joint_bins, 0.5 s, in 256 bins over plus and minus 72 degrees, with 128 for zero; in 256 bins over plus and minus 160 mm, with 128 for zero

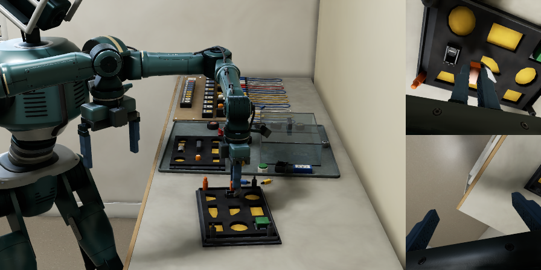R joints 111 22 -92 87 -71 97 -114, 465 -64 269, 0 0 -100, 0 100 0, 110. L joints 91 56 -99 94 91 -82 -85, 484 309 84, 0 0 -100, 84 -54 0, 13. Torso joints 357. Base. Camera 1444 -708 772, -68 63 -37, 68 73 0

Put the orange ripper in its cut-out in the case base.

128 128 128 128 128 128 128 255 126 121 127 122 129 130 120 0 128 128 128 128
